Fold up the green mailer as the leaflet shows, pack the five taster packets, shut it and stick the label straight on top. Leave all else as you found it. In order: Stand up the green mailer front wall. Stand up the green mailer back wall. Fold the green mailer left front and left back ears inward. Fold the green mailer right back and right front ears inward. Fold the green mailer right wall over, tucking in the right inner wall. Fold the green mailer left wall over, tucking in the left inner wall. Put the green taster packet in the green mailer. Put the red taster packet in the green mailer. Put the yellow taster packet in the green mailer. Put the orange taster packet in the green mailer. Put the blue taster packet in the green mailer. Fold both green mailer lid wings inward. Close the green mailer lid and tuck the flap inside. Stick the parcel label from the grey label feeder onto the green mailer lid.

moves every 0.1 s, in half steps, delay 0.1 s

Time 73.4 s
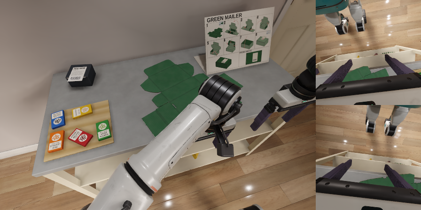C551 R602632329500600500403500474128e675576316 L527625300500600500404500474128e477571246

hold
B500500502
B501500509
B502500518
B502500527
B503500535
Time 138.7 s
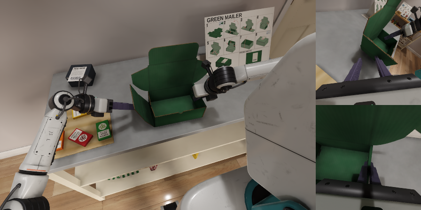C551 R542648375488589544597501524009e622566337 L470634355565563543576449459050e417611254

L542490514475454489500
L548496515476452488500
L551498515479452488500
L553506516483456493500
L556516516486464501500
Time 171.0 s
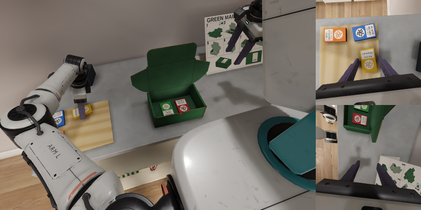C551 R576603395495598517476483595066e643542343 L402654362473596489462500592055e426575296

hold
L502494499
L509460499
L519424499500502500500
L538412498500514500500
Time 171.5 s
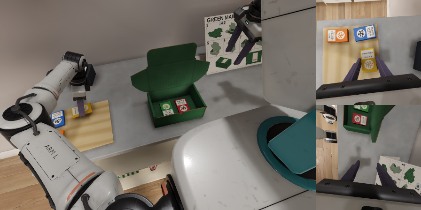C551 R576603395495598517476483595066e643542343 L404645362473596490462499593054e425572294

L554424496500530500500
L564450493497542500500
L570474494497548500500
L573486495499550498500
L574490493499552498500
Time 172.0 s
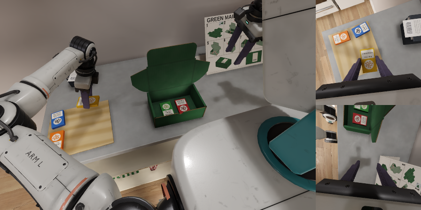C551 R576603395495598517476483596066e643542343 L422633361470595501501500600054e421566288

L573492492499552498500
L573492495499552498500
L573490495499552498500
L574490493500552500500
L574492493500552500500e500490497
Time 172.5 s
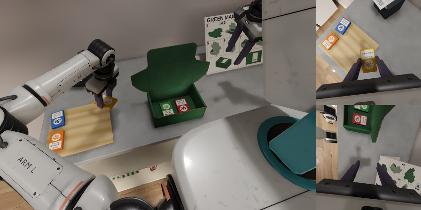C551 R576603395495598517476483596066e643542343 L442630359474595515549500587054e420565285

L574492493499552498500e502488499
L576492492499552498500
L576490492499550498500
L581490493500550500500
L588492496500552500500
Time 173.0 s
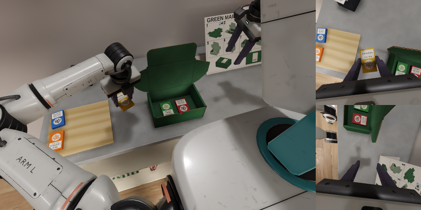C551 R576603395495598517476483595066e643543343 L463628357484595525585500553054e421562287

L606494503499548498500
L620494509499540498500e544488562
L626498520500526500500e563486578
L621506528502512499500e576492581
L604532528500504497500
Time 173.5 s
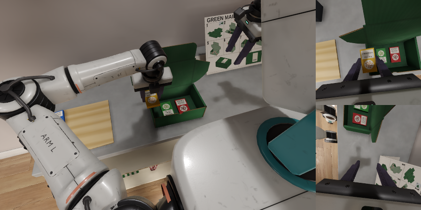C551 R576603395495598517476483595066e643542343 L495627361492596528597501524054e435560304

L579560524
L543584516
L513594508
L499582506
L497558502
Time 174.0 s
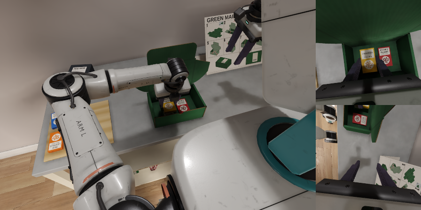C551 R576603395495598517476483595066e643542343 L507648364493596528597500524054e445571313

L498530501
hold
hold
L499500498
hold
hold
L500500500500500500518
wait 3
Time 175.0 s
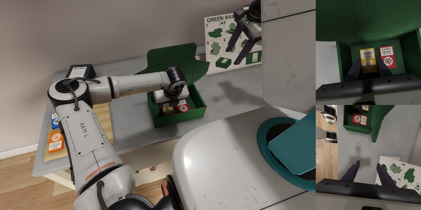C551 R576603395495598517476483595066e643542343 L506652364493596529597500524054e445573313

hold
hold
L499470498
L499420496e496452495
L485390489
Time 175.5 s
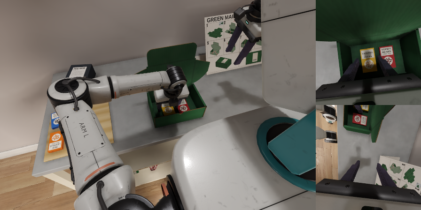C551 R576603395495598517476483596066e643542343 L506647364493596528597500524072e444568312

L458394479
L422426470
L390464464
L375492460
L371502458
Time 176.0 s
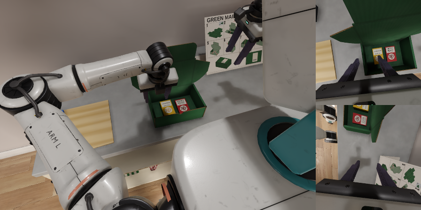C551 R576603395495598517476483595066e643542343 L487627357494595529597499524072e426562294

L371508458498498501500e433514386
L371512458e447516385
L374514458e459516384
L374518458498498501500
L372516456
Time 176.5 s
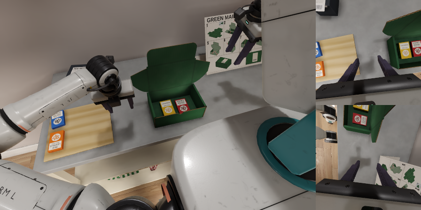C551 R576603395495598517476483595066e643543343 L452630345494596529597499524072e412567262

L372518456500496503500
L372518456
L374516458
L374516458500498500500
L374516458
